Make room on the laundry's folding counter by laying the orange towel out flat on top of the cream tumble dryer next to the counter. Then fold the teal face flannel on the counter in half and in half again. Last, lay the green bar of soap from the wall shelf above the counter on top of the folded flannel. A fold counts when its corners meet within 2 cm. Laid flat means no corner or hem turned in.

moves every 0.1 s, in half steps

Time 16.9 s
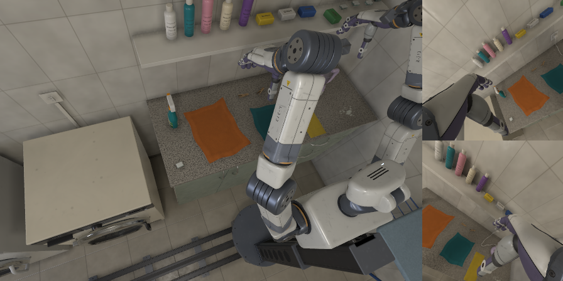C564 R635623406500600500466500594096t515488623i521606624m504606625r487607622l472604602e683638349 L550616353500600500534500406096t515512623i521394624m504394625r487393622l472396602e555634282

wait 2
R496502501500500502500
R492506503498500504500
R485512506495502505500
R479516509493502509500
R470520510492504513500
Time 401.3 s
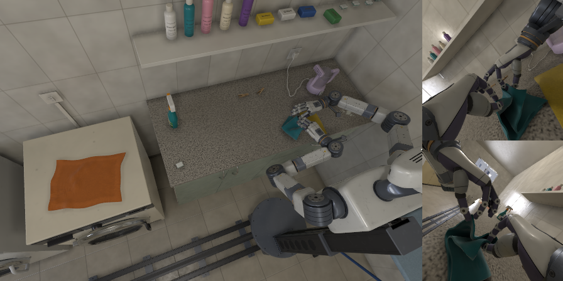C564 R666777425448583481422444471045t525533626i521549621m504636616r485632610l466616593e769729395 L667771406472583548542556428022t525465626i521449623m504407626r488406622l472405607e620777334

R518524516500496500500 L512506518e501484520
R516522514500496500500 L510504515e500484518
R511514507 L507504511e498490512
R504506502
hold
hold
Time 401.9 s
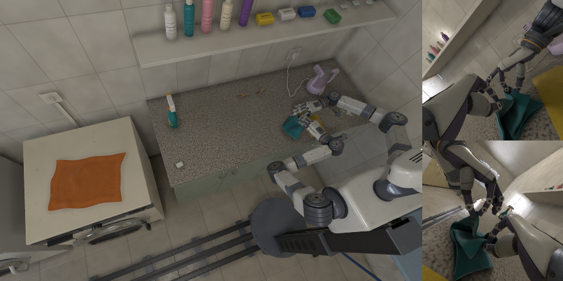C564 R669781428448583479423444469045t525533626i521549621m504636616r485632610l466616593e767731395 L669772408472583549542556428022t525465626i521449623m504407626r488406622l472405607e620774337

hold
hold
R504508502 L500502500
R506516503 L502502502e495490509
R506522501 L503502504e492484515
R504522501 L503502506e492482519
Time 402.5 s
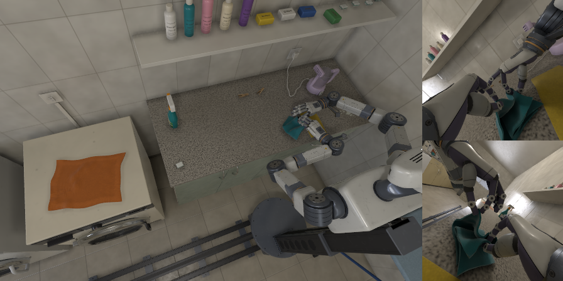C564 R670784428448583479423444469045t525533626i521549621m504636616r485632610l466616593e767732395 L669772409472583549541556428022t525465626i521449623m504407626r488406622l472405607e619773339

R504524501 L503502504e494484515
R506522501 L504502502e494486513
R504514501 L502500502
hold
hold
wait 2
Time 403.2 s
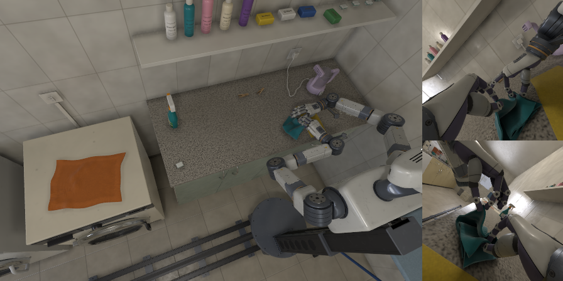C564 R671787428448583479423444469045t525533626i521549621m504636616r485632610l466616593e766734394 L670772409472583549542556428022t525465626i521449623m504407626r488406622l472405607e618770341

R500506500500498500500
R500512502
R497514506500496500500
R497512510500496500500
R495508511500494500500
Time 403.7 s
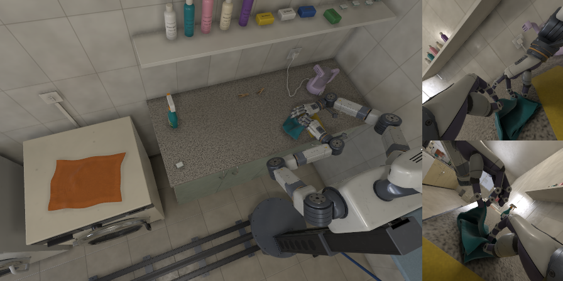C564 R670789429448583478424444467045t525533626i521549621m504636616r485632610l466616593e763735395 L670772409472583548542556428022t525465626i521449623m504407626r488406622l472405607e618770341

R495506509500494500500
R497504510500494498500
R497504508500494498500
R497502506
hold
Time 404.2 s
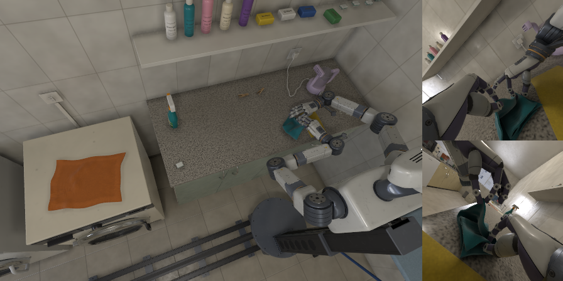C564 R670790431450583476425445464045t525533626i521549621m504636616r485632610l466616593e758736397 L670772409472583548542556428022t525465626i521449623m504407626r488406622l472405607e618770341

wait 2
Ri500510504
Ri500509502
hold
Ri500507501
Ri500509501
